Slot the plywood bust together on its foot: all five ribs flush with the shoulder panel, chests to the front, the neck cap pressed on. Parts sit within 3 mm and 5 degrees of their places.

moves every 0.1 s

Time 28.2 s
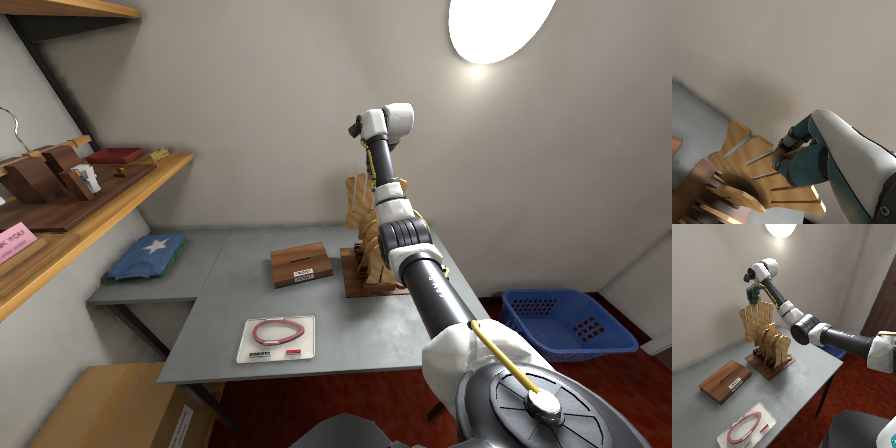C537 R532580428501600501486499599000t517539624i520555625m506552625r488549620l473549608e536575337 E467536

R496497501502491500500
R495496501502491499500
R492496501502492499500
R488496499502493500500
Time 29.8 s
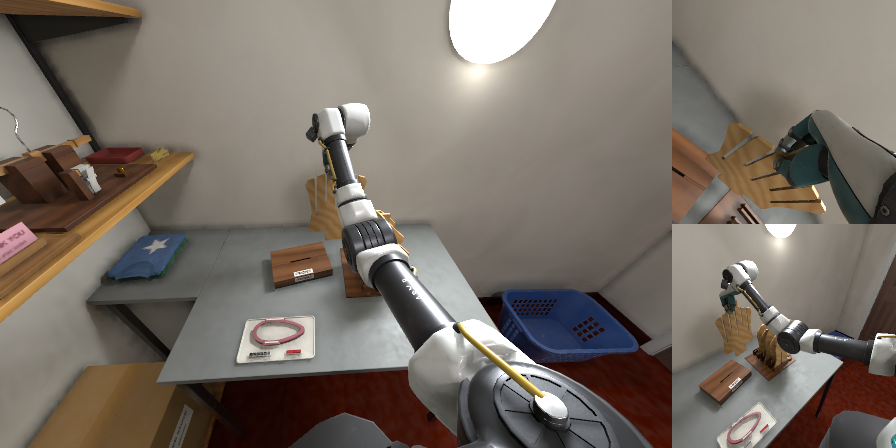C537 R496579424500600505460495591000t516539624i520555625m503552625r488550621l473549608e518575335 E467536

R474502486500497500500
R475503485
R476503483500498500500
R476504482500497500500
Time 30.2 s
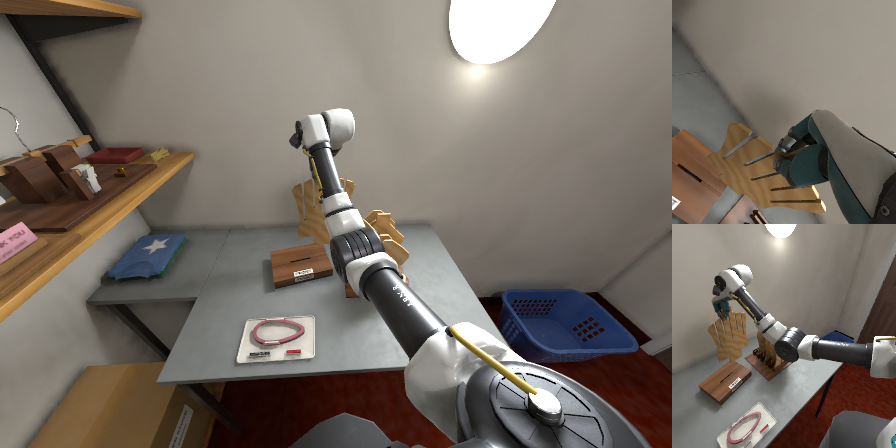C537 R486581419500600505456496590000t516539624i520555625m503552625r488550621l473549608e513579332 E467536

R476504482500497500500
R476503483500498499500
R475503483500498499500
R475503483500497500500
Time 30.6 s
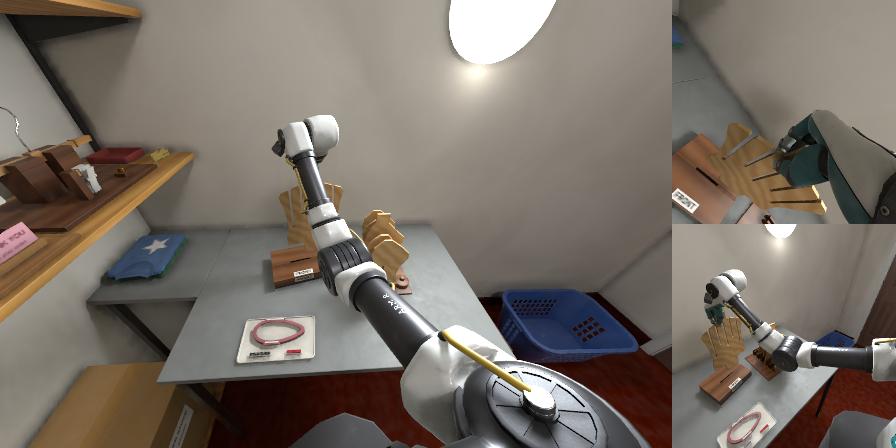C537 R476584412501600505453496588000t516539624i520555625m503552625r488550621l473549608e507583328 E467536

R477504483
R478504484500498500500t499536480m502486491
R480503486500498500500
R482502487500498500500
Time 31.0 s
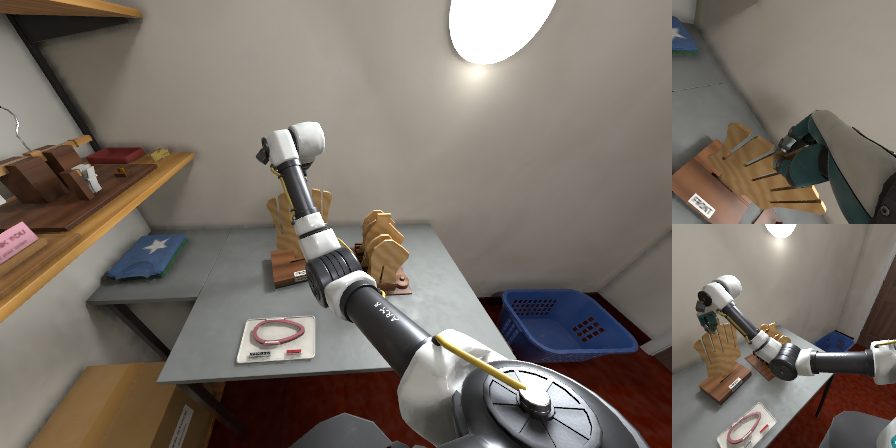C537 R467586407500600505451496587000t515539624i520554625m503552625r488550621l473549608e501586324 E467536

R486501489500498500500
R489500492
hold
hold
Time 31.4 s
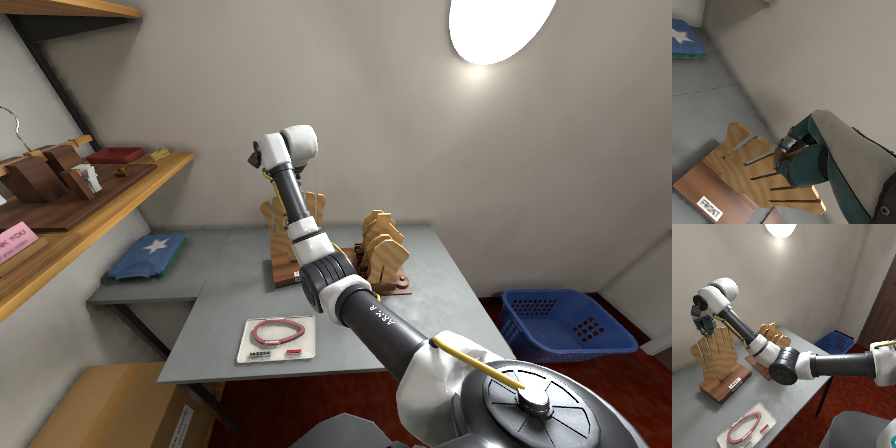C537 R464587405500600505449496586000t515539624i520554625m503552625r488550621l473549608e499587322 E467536

R500497498
hold
hold
R499500498
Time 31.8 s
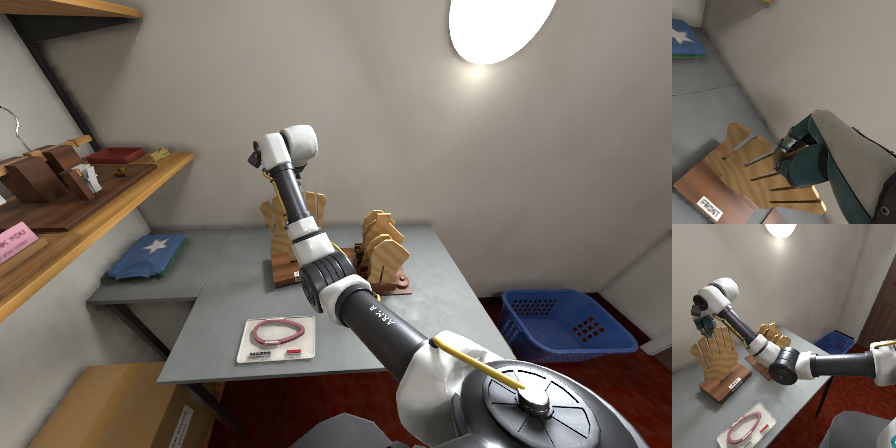C537 R464587404500600505449496586000t515539624i520554625m503551625r488550621l473549608e499587322 E467536

R498502499501501499500
R498503499t498536480
R499502498501502500500
R499501498501501500500
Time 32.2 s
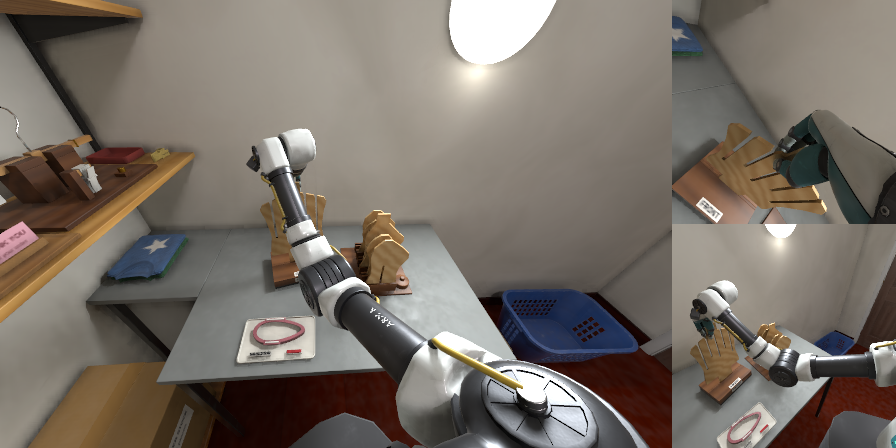C537 R463589405500600506451495587000t515539624i520554625m503552625r488550621l473549608e498588321 E467536

hold
hold
R500497498
hold
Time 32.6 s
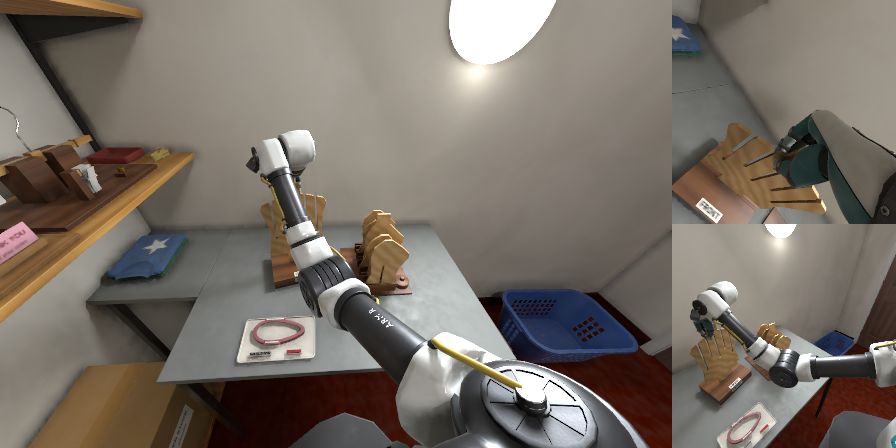C537 R463589405501600506451495587000t515539624i520554625m503552625r488550621l473549608e498589321 E467536

hold
R500499498
R500499498500501500500
R501500498
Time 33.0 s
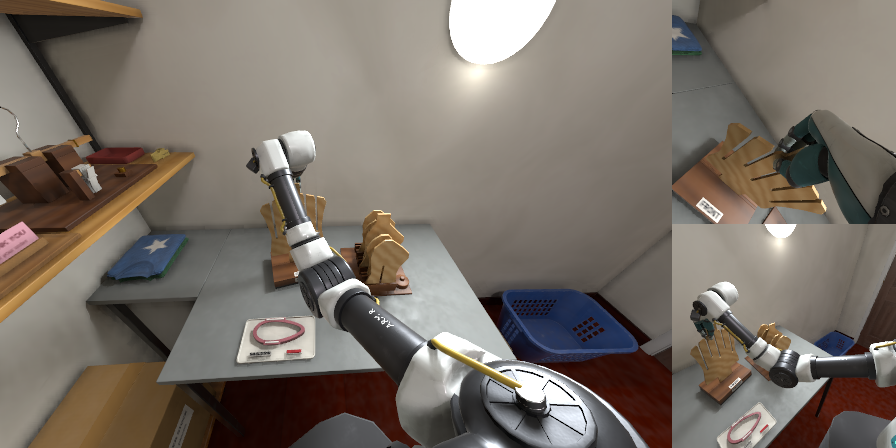C537 R463590405500600506451495587000t515539624i520554625m503552625r488550621l473549608e498589321 E467536

R501500498
R500500497
R500500498
R500501498
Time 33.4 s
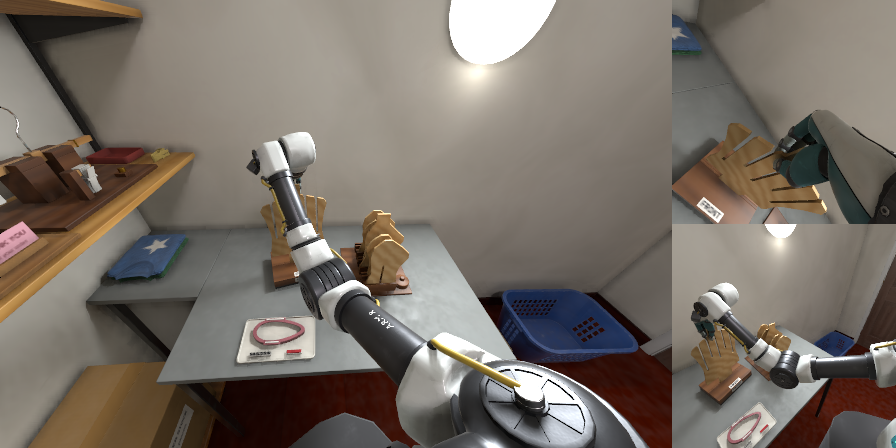C537 R464590404500600506452495587000t515539624i520554625m503551625r488550621l473549608e498590321 E467536

R500502499
R500503499
R500503499
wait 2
R500501498t497536480m502485491
R500499498
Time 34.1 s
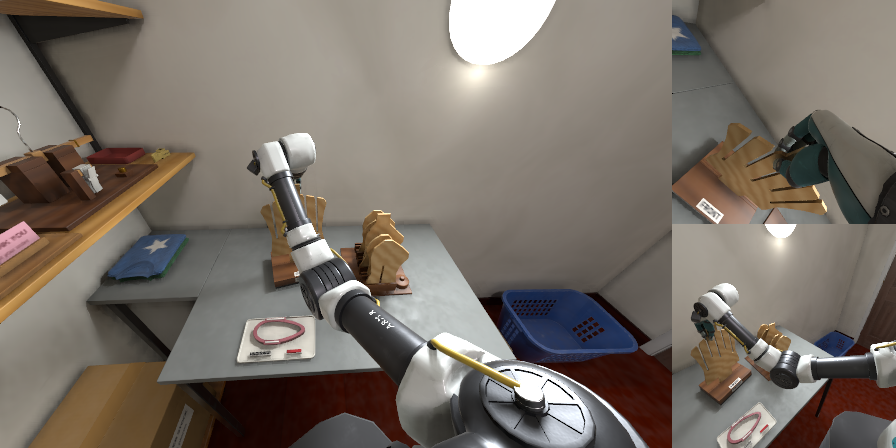C537 R464591405500600506452494587000t515539624i520554625m503551625r488550621l473549608e498590321 E467536

R500498499
R500497499
hold
hold
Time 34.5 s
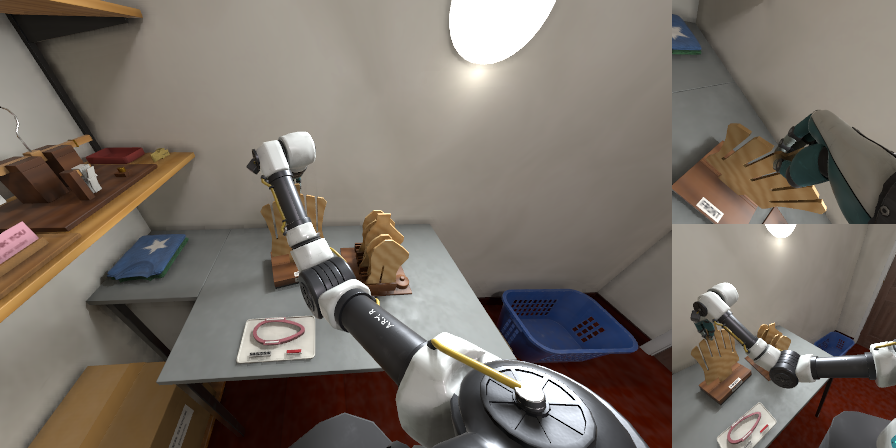C537 R464590405501600506452495587000t515539624i520554625m504551625r488550621l473549608e498589321 E467536

R499497499
hold
R499498499
R499498499
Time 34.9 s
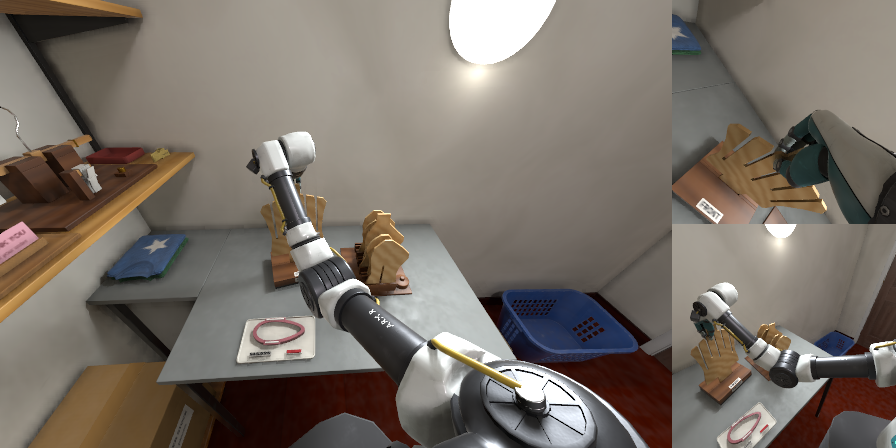C537 R463590405500600506452495587000t515539624i520554625m504551625r488550621l473549608e498589321 E467536

R499498499
hold
R499499499
R500499500
R500499500
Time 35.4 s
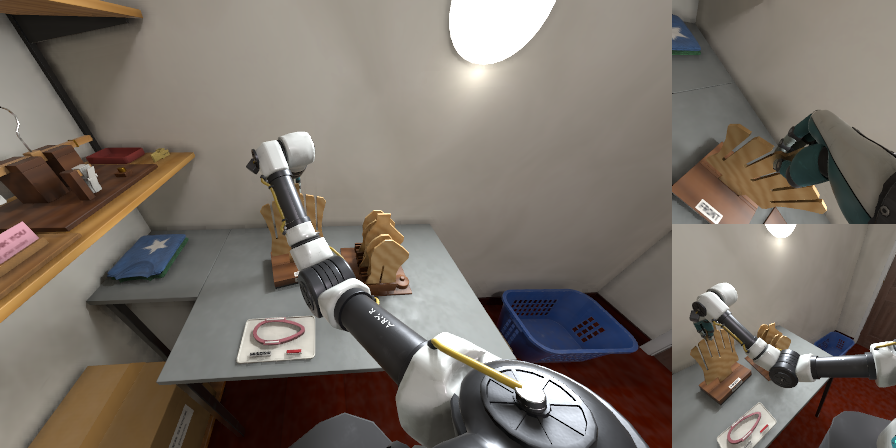C537 R463590406500600506452495587000t515539624i520554625m504551625r488550621l473549608e498589321 E467536

hold
hold
R501497498501500500500
R503496498501500501500
R505495496501500502500
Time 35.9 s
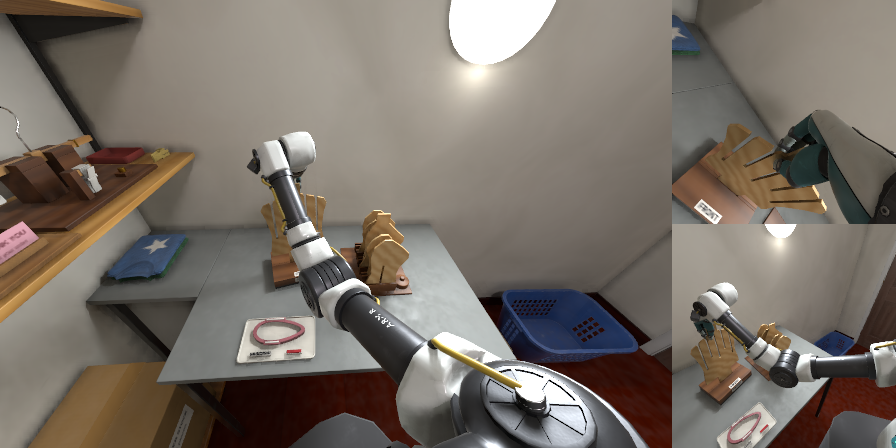C537 R464590406500600507452494587000t515539624i520554625m504551625r488550621l473549608e499589321 E467536

R507494495502500503500
R508495494502500503500
R508496495502501503500
R504498496
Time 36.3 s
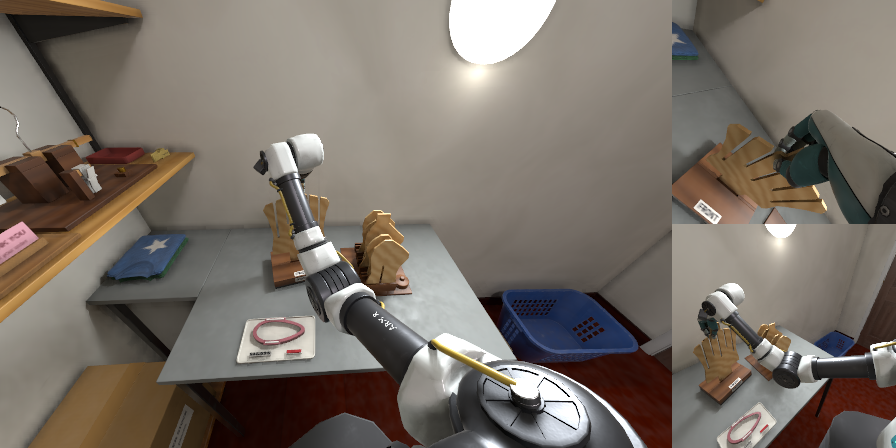C537 R467589404496600509453490587000t515539624i520554625m504551625r488550621l473549608e502593321 E467536

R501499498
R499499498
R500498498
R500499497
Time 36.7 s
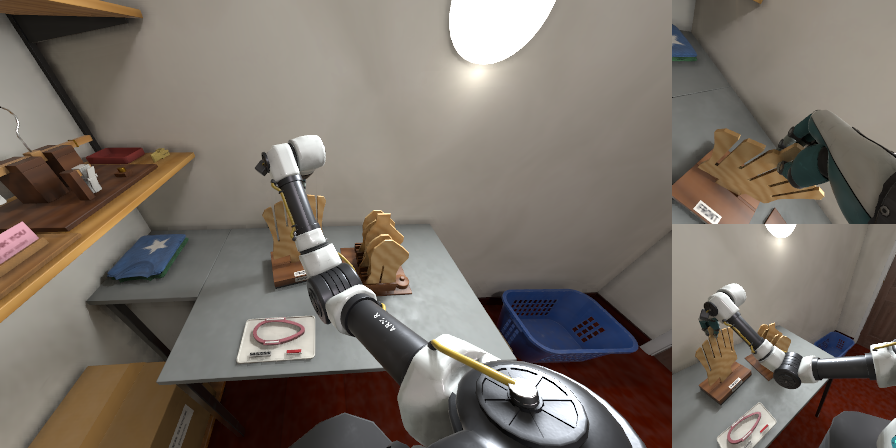C537 R467589404495599509453490588000t505538623i520552624m504551625r487553623l473549609e502594321 E467536

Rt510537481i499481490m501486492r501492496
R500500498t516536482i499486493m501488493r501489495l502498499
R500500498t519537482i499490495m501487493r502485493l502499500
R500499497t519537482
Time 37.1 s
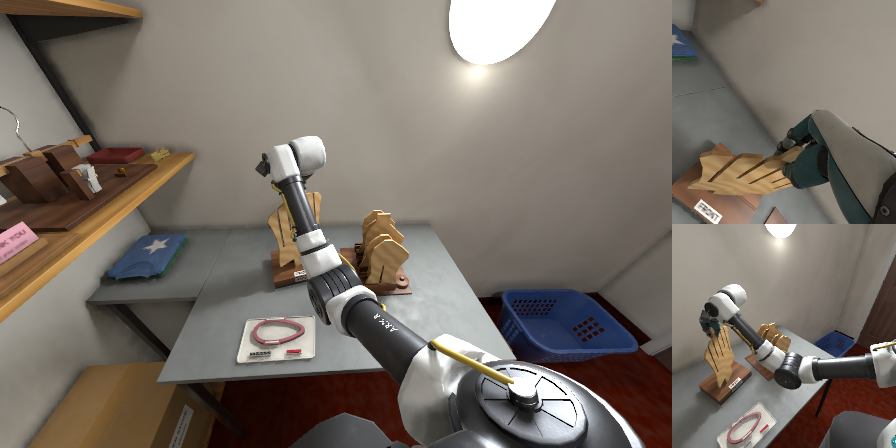C537 R467590404495599509453490588000t502539622i522547623m505550625r486557624l473547608e502594321 E467536

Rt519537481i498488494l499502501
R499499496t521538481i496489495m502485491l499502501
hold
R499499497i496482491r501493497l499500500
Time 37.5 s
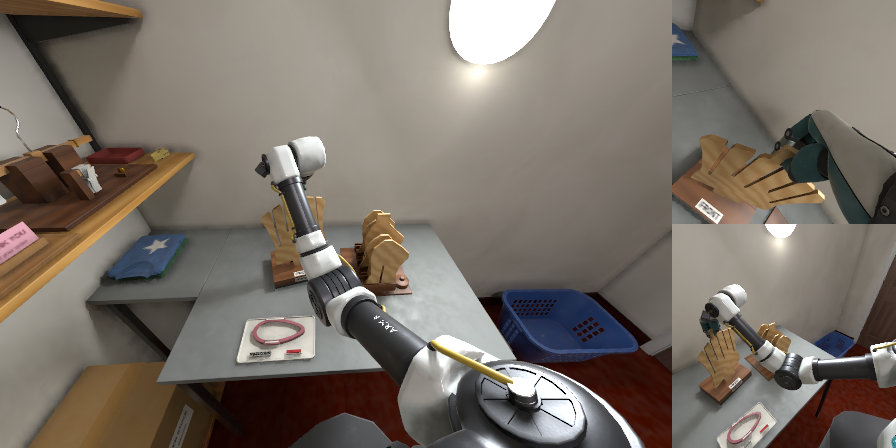C537 R467590403495599509453490588000t514551620i524546623m504546623r488547619l473548609e502595320 E467536

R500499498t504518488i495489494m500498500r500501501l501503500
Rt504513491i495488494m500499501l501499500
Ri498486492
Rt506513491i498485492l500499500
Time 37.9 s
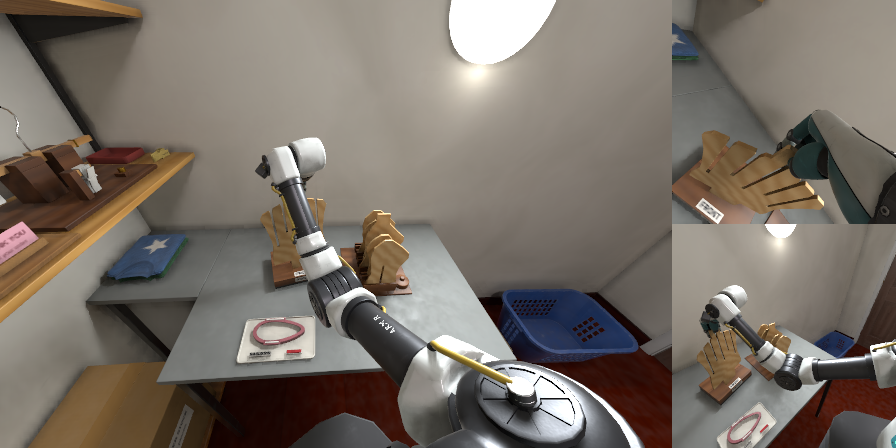C537 R467591403495599509453490588000t514563614i521545623m505540620r489545619l473549609e502595320 E467536

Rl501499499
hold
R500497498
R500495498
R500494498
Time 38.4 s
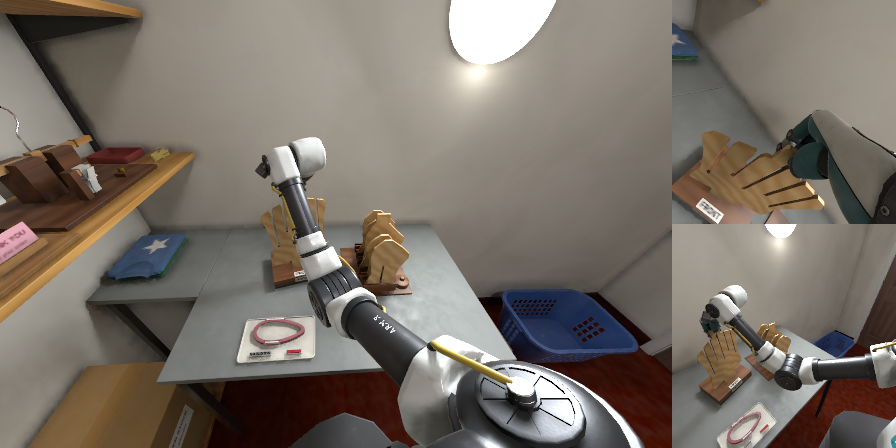C537 R467591403495599509453490588000t514563614i521545622m505540620r489545619l474547608e502595320 E467536

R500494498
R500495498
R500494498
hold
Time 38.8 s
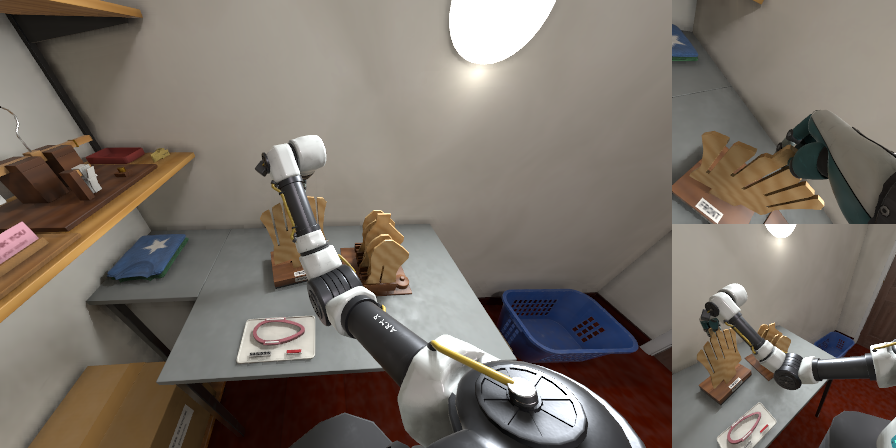C537 R467589403495599509453490588000t514563614i521545622m505540620r489545619l474547608e502594320 E467536

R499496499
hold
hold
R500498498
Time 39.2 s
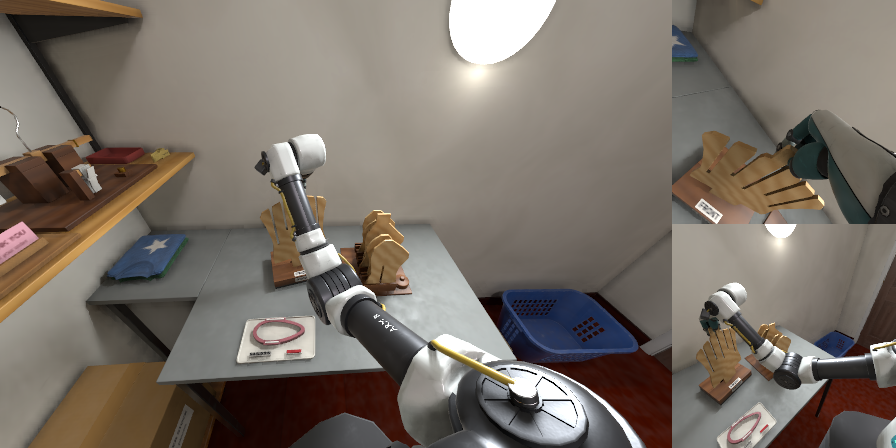C537 R467589403495599509453490588000t514563614i521545622m505540620r489545619l474547608e502594320 E467536

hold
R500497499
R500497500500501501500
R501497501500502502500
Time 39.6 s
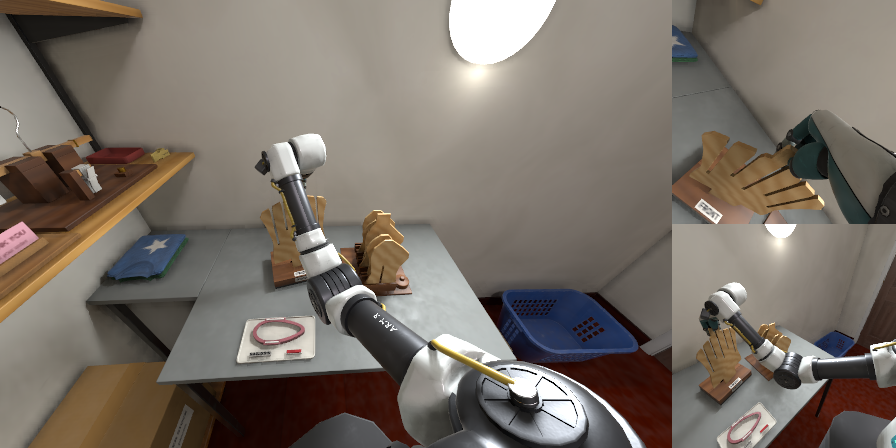C537 R467589403495599509453489588000t514563614i521545622m505540620r489545619l474547608e502594321 E467536

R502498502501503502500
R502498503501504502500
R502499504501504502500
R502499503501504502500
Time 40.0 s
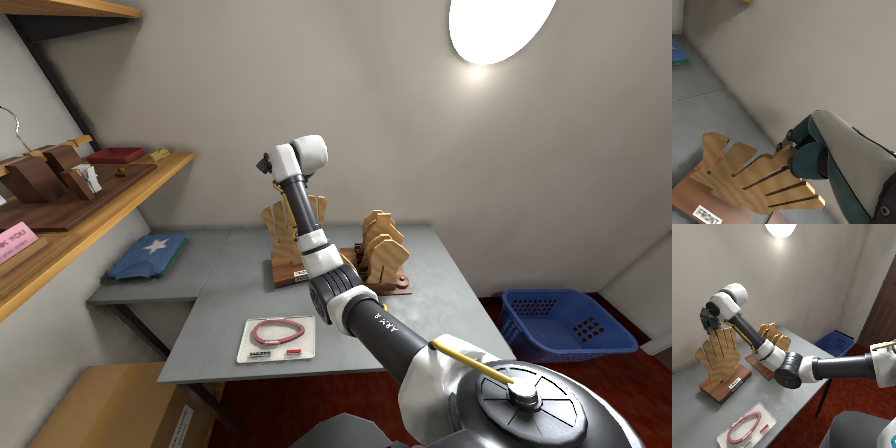C537 R468589405492599510458487590000t514563614i521545622m505540620r489545619l474547608e503594321 E467536

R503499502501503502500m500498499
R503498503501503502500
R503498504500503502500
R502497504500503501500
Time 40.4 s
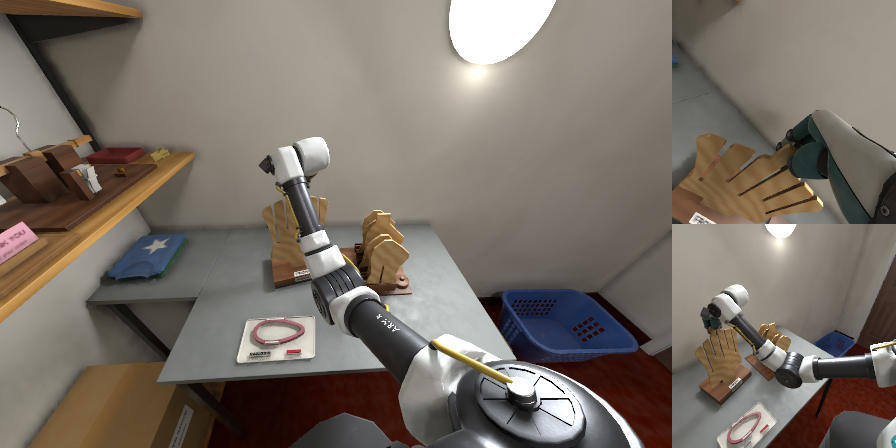C537 R469589407490599512463485592000t516563614i522545623m505538619r489545619l474547608e504595321 E467536

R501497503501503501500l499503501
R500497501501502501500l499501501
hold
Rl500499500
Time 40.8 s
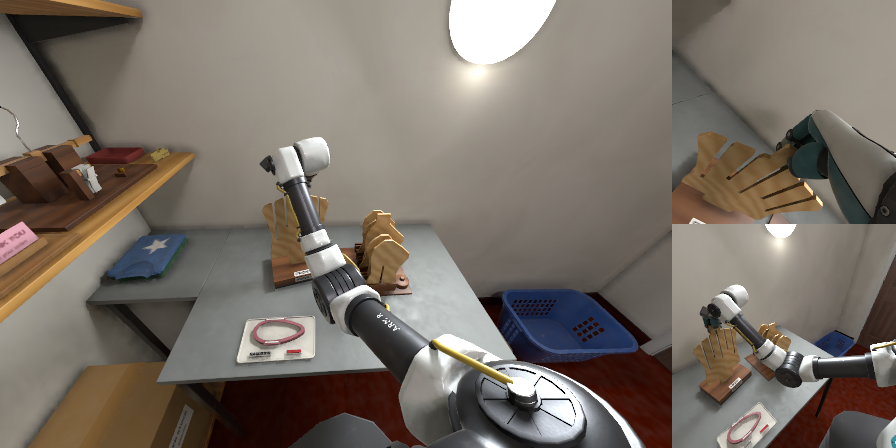C537 R470589408489599513465484592000t516563614i522545623m505538619r489545619l473549609e504595321 E467536

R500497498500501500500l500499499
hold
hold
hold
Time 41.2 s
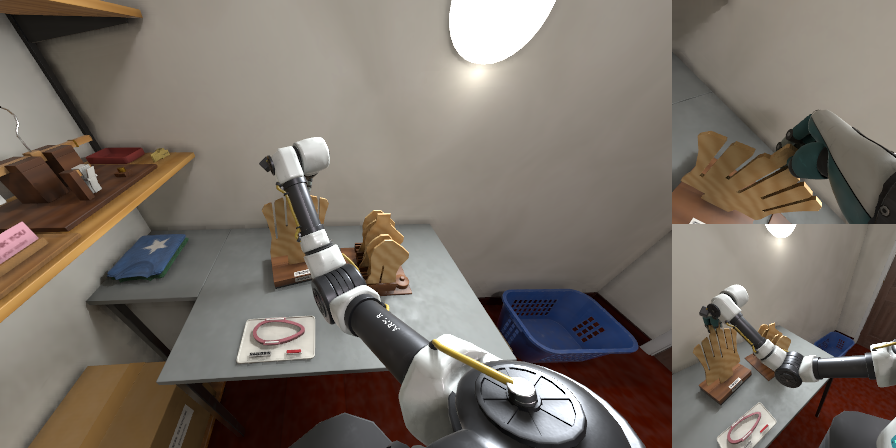C537 R470589408489599513466484593000t516563614i522545623m505538619r489545619l473548608e504595321 E467536

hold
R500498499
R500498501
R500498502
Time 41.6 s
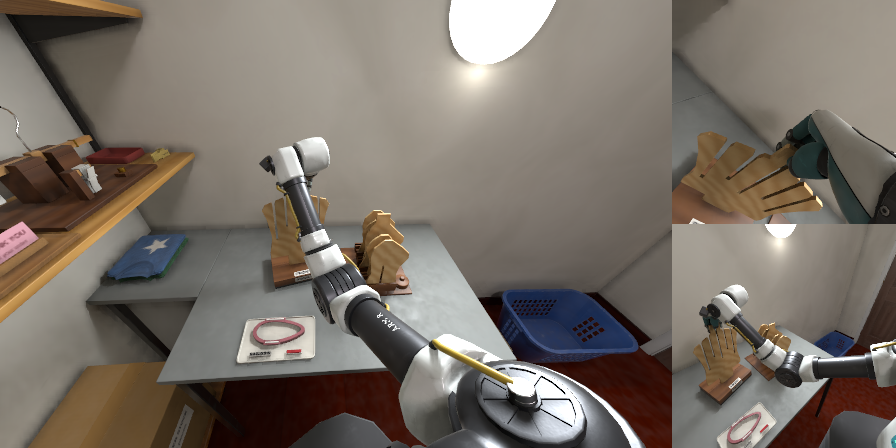C537 R470589409489599513466484593000t516563614i522545623m505538619r489545619l473548608e504595321 E467536

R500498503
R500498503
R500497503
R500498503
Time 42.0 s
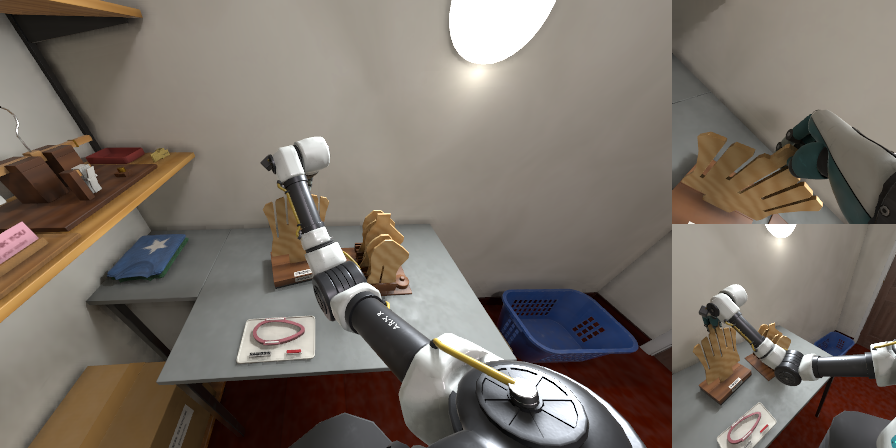C537 R470589411489599513466484593000t516563614i522545623m505538619r489545619l473548608e505593322 E467536

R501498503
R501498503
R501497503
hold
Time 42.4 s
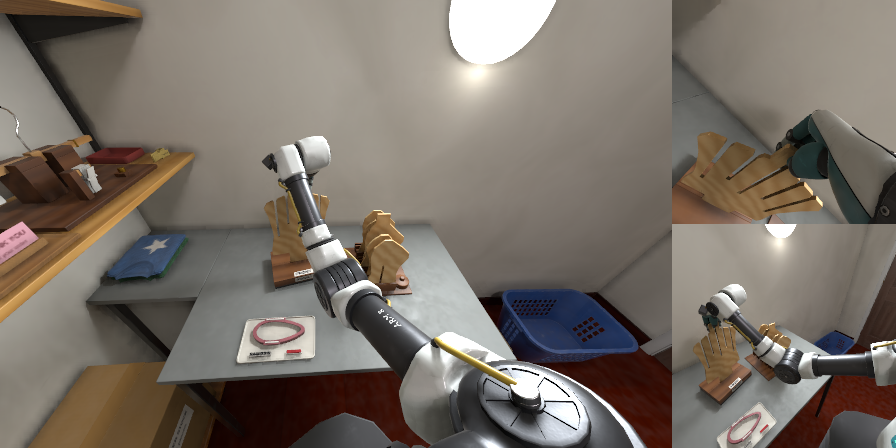C537 R470590413489599512466484593000t516563614i522545623m505538619r489545619l473548608e505592323 E467536

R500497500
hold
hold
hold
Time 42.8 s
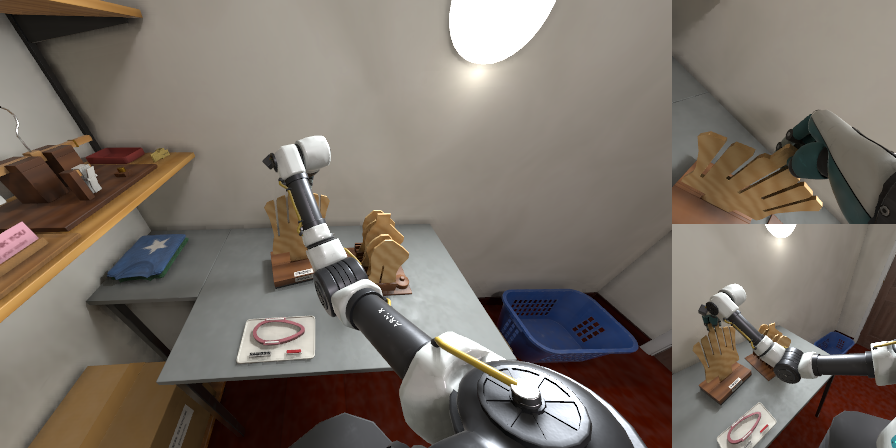C537 R470590413489599513466484593000t516563614i522545623m505538619r489545619l473548608e505592323 E467536

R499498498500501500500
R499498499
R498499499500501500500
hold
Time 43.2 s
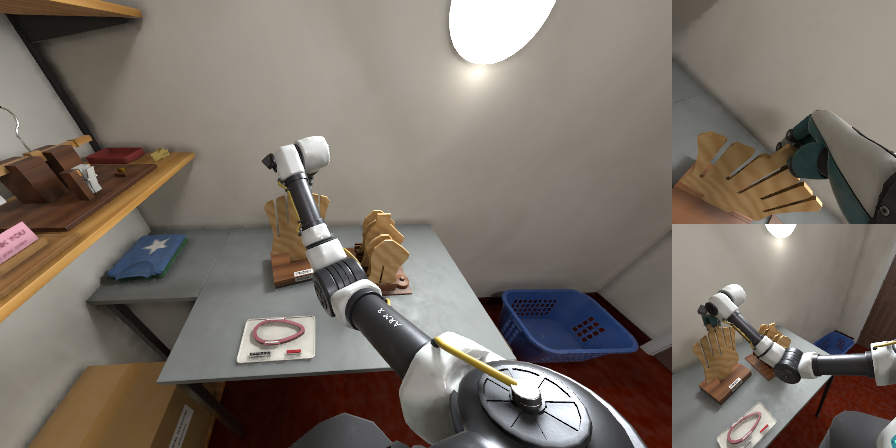C537 R470590413489599513467484593000t516563614i522545623m505538619r489545619l473548608e505592323 E467536

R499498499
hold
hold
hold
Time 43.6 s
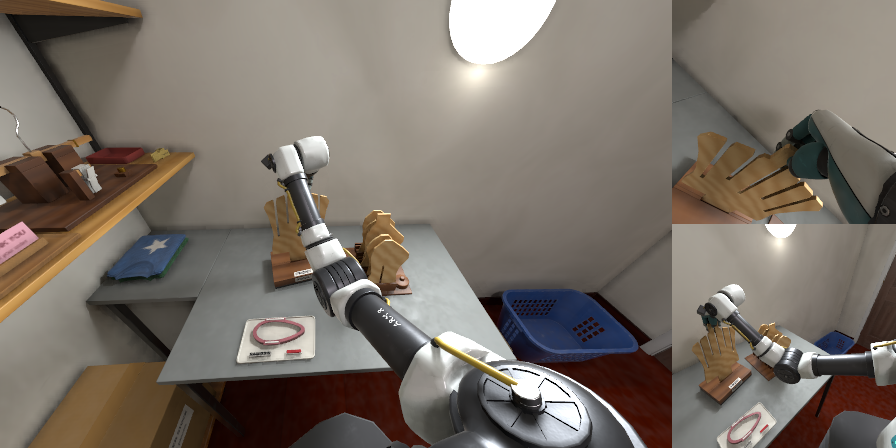C537 R470590414489599513467484593000t516563614i522545623m505538619r489545619l473548608e504592323 E467536

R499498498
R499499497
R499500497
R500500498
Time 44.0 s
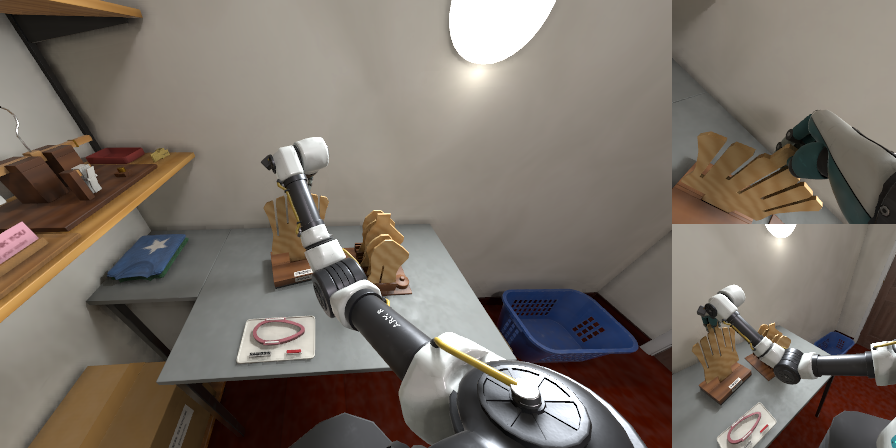C537 R469590413489599513467484593000t516563614i522545623m505538619r489545619l473548608e504592323 E467536

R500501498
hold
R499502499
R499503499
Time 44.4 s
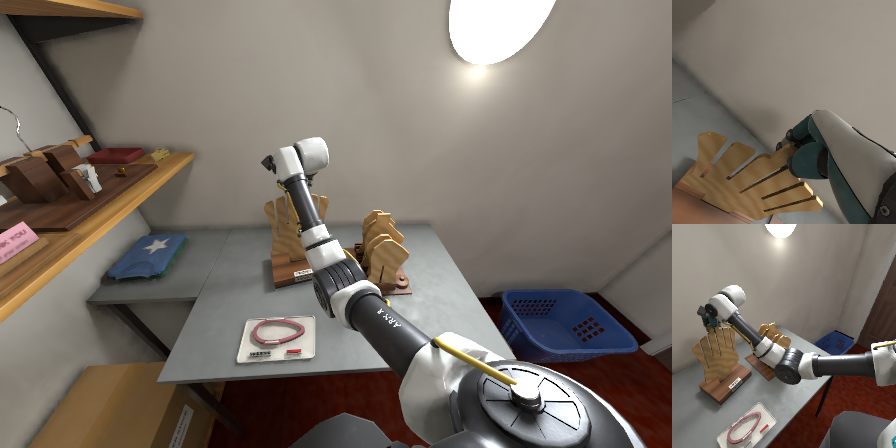C537 R469590414489599513467484593000t516563614i522545623m505538619r489545619l473548608e504592323 E467536

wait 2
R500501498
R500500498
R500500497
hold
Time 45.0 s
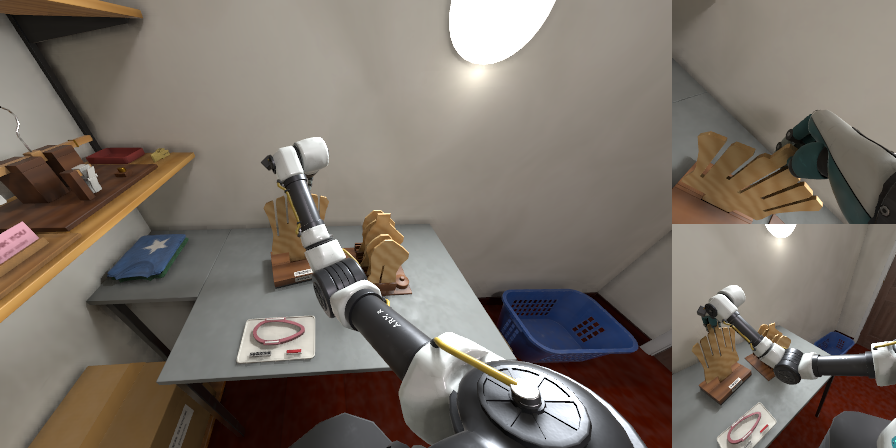C537 R469590413489599513467484593000t516563614i522545623m505538619r489545619l473548608e504592323 E467536

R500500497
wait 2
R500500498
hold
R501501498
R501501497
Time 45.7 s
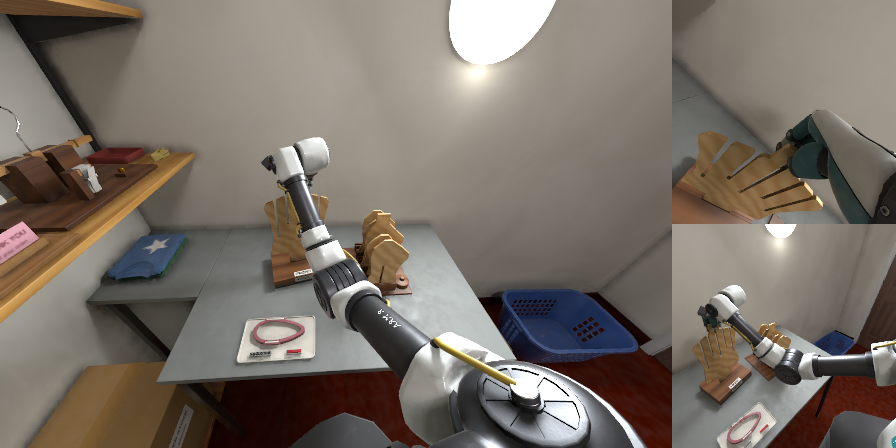C537 R470590413489599513467484593000t516563614i522545623m505538619r489545619l473548608e505593323 E467536

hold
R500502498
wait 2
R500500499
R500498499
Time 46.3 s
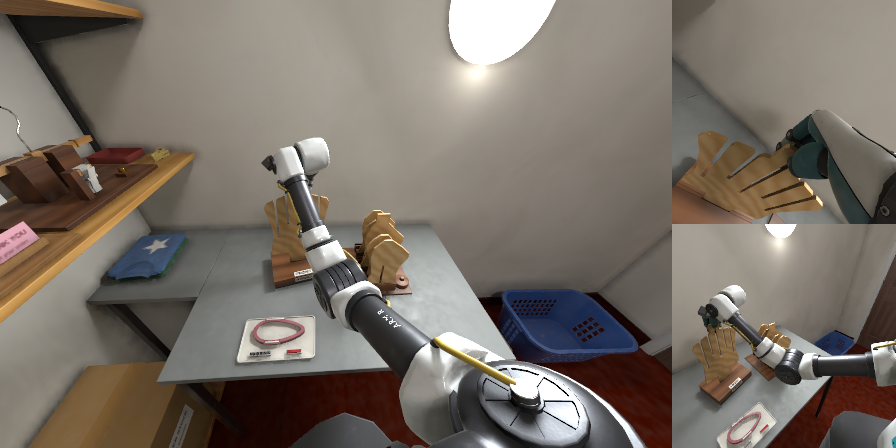C537 R470590413489599513467484593000t516563614i522545623m505538619r489545619l473548608e505593323 E467536

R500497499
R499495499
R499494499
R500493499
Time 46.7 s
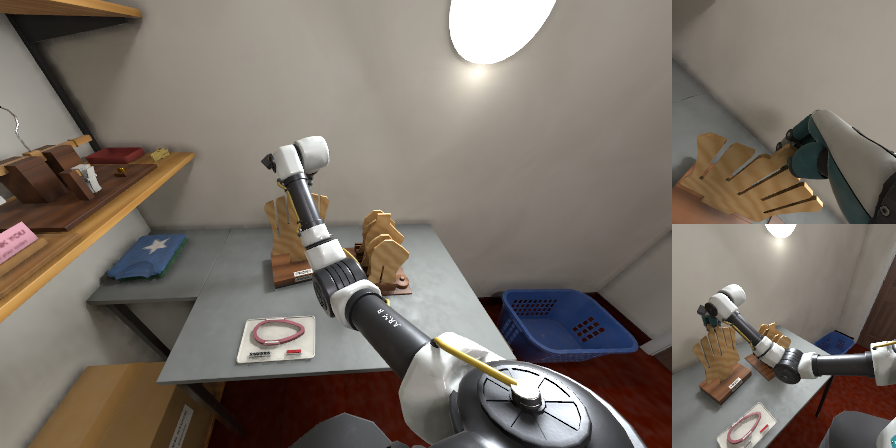C537 R470590413489599513467484593000t516563614i522545623m505538619r489545619l473548608e504592323 E467536

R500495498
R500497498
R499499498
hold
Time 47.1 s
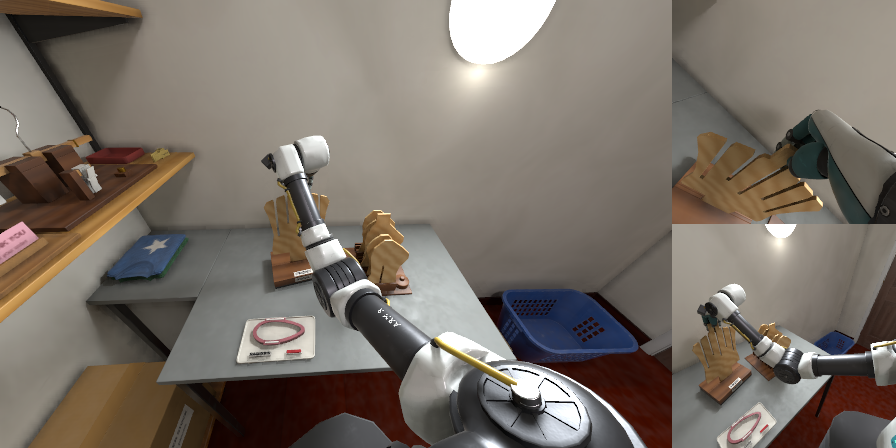C537 R470590413489599513467484593000t516563614i522545623m505538619r489545619l473548608e504592323 E467536

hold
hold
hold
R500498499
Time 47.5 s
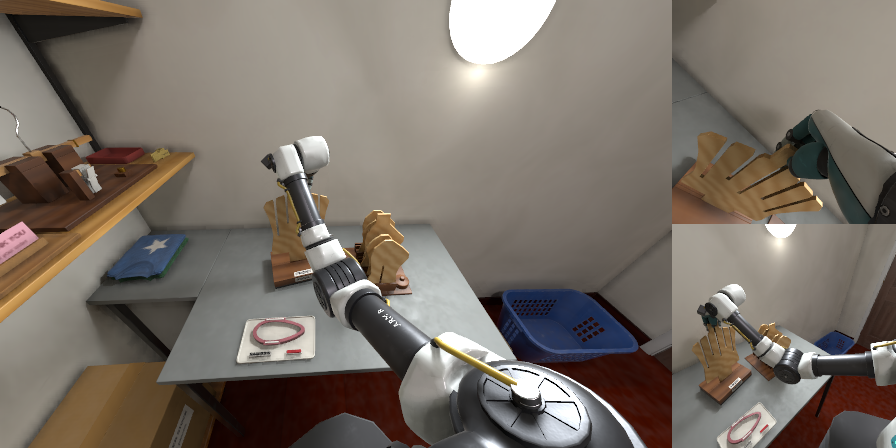C537 R470590413489599513467484593000t516563614i522545623m505538619r489545619l473548608e504592323 E467536

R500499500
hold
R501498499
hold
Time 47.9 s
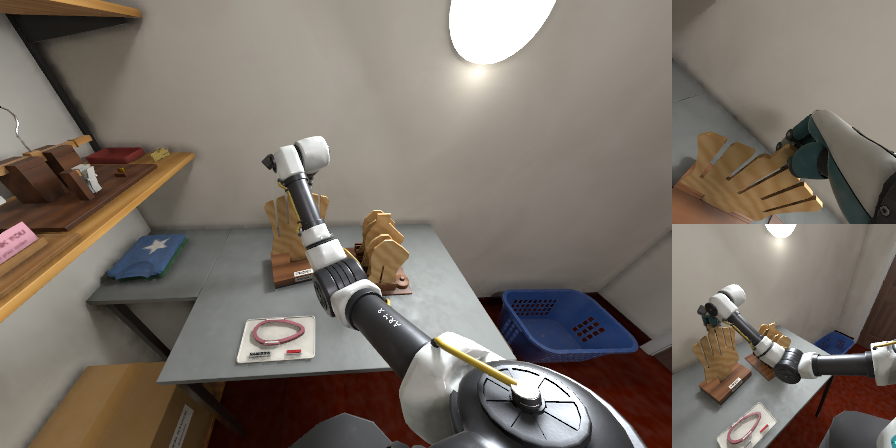C537 R470590414489599513467484593000t516563614i522545623m505538619r489545619l473548608e505592323 E467536

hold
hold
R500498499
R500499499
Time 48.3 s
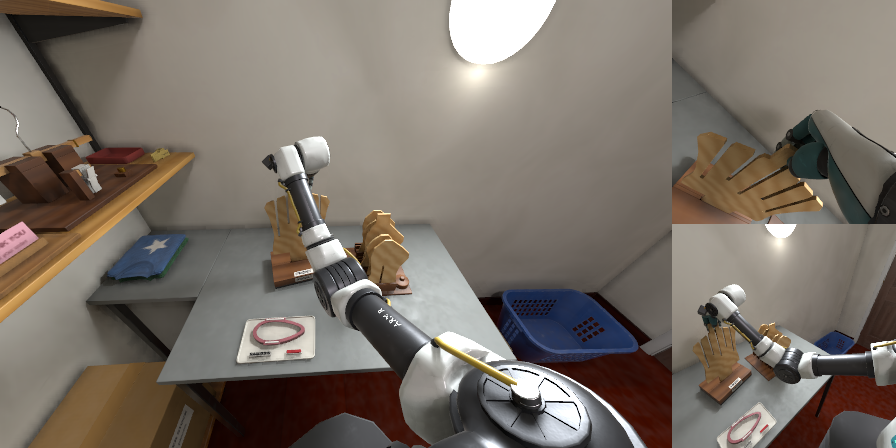C537 R470590414489599513467484593000t516563614i522545623m505538619r489545619l473548608e505592323 E467536

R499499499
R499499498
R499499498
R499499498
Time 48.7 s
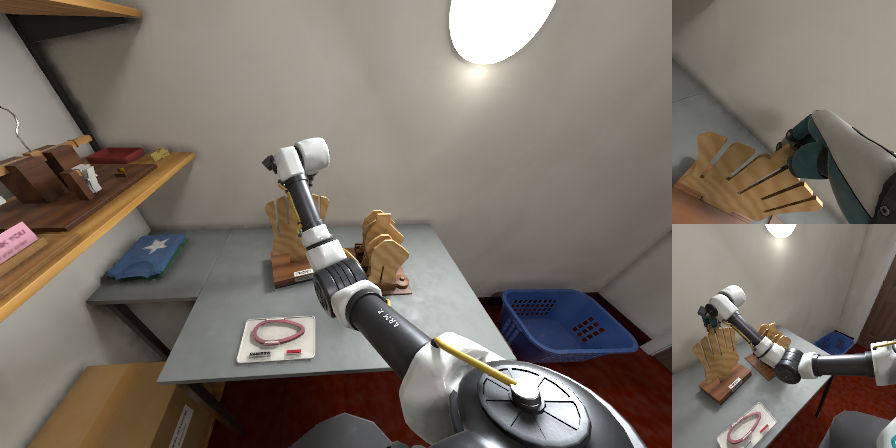C537 R470591414489599513467484593000t516563614i522545623m505538619r489545619l473548608e505592323 E467536

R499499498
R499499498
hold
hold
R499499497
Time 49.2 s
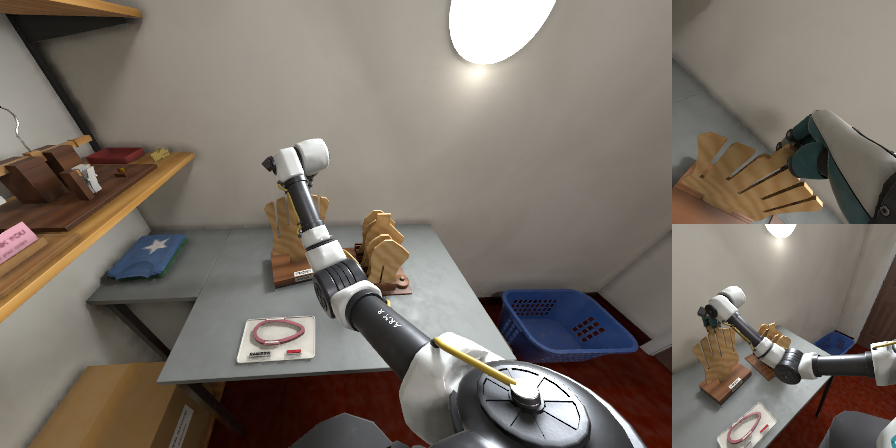C537 R470591414489599513467484593000t516563614i522545623m505538619r489545619l473548608e505592323 E467536

R497499496501500499500
R496500494
R495499493502500499500
R495500493502500498500
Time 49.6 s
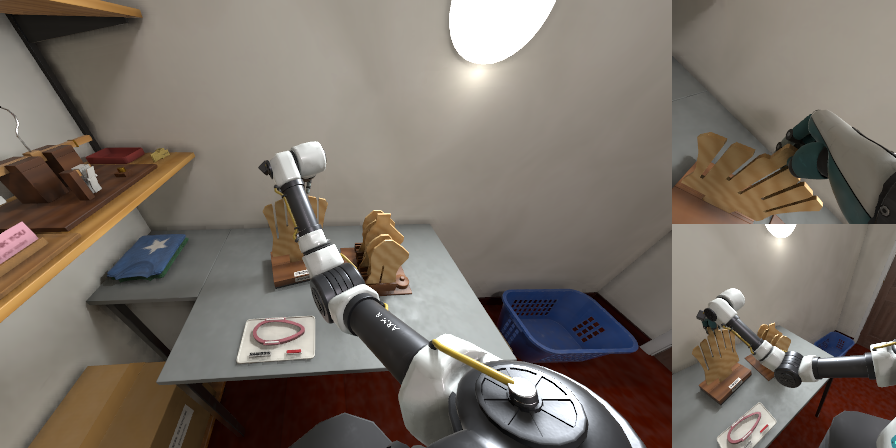C537 R468592412490598515467483593000t516563614i522545623m505538619r489545619l473548608e504594321 E467536

R495499494502500498500
R496500495
R497500495501500499500
R498502495
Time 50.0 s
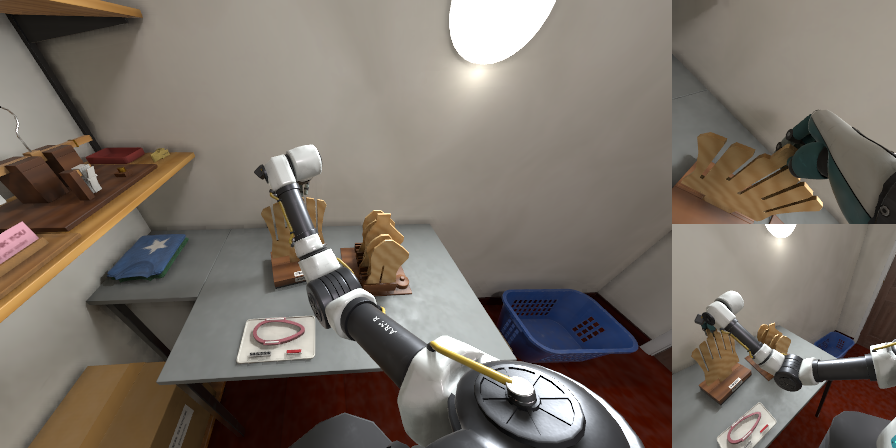C537 R467593411492598517467482593000t516563614i522545623m505538619r489545619l473548608e502596319 E467536

R499502496
R500503498
R500502499
R501503499
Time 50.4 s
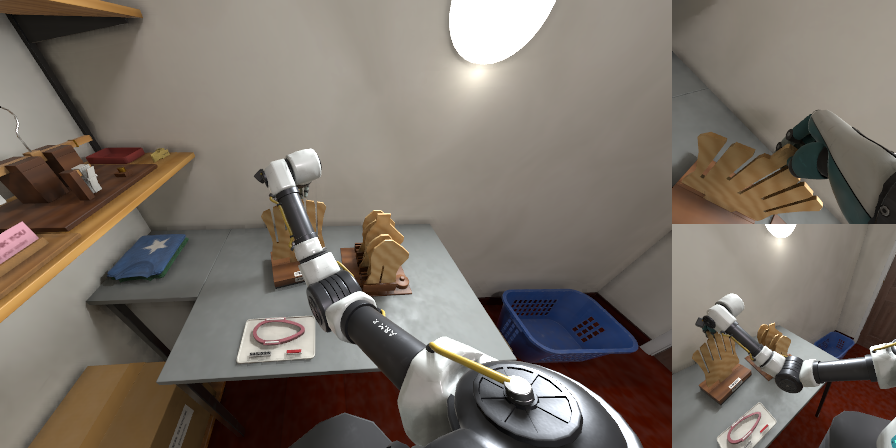C537 R467595410493598517467482593000t516563614i522545623m505538619r489545619l473548608e502597318 E467536

R501502498
R501501498
hold
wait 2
R499499498
